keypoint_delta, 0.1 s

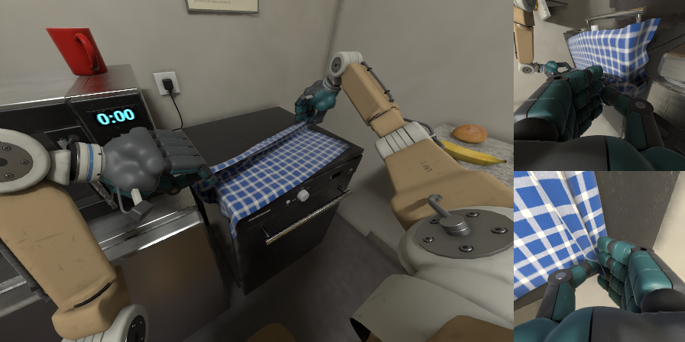R 231 321 781, -20 85 49, -42 -52 74, 0, tips 0 -12 180, 43 7 184, 14 7 184, -14 7 184, -43 7 184. L -139 262 326, 61 53 59, -54 82 -19, 0, tips 0 16 180, 43 -4 183, 14 -4 183, -14 -4 183, -43 -4 183. Head -31 39. Camera 389, 0 64 77, 100 0 0

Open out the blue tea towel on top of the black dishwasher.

R500500500500500501500500501t500522489i500489495m500489495r500489495l500491496 L500500500497503498502496500t500477489i500508496m500508496r500508496l500508496 E500500
